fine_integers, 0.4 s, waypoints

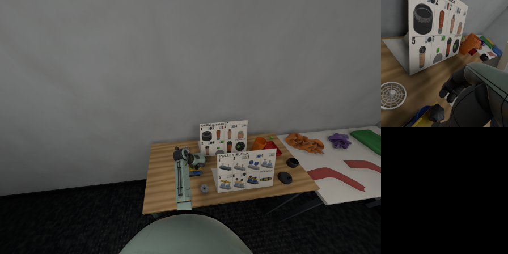R 595 -92 130, 0 0 -100, 37 -93 1, 50, tips 19 22 149, 31 91 150, 8 91 150, -13 48 79. Base. Head -5 43. Camera 113 -6 976, 72 -6 -69, -8 -100 0
59490,-9201,13026,30791,5966,31,5017,1895,2163,14853,3089,9071,14996,822,9108,14987,-1326,4842,7930,0,0,0,-795,7583

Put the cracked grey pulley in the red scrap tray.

56517,-10218,15316,30552,7547,-32,6564,1895,1241,14853,3091,10015,14996,823,9943,14988,-1328,4837,7909,-5,0,-5,-798,7585
